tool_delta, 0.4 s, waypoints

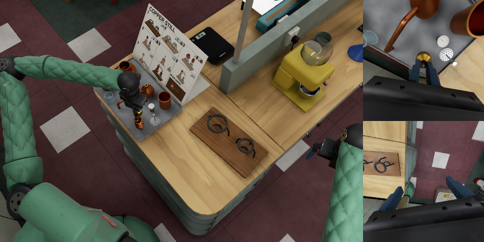R 464 950 310, 0 100 0, 88 0 -47, 110. L -223 1196 661, 0 100 0, 88 0 -47, 17. Camera 1291, -1 90 44, 100 1 0

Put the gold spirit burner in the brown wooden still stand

R499500500500500500500 L508529435501501501491
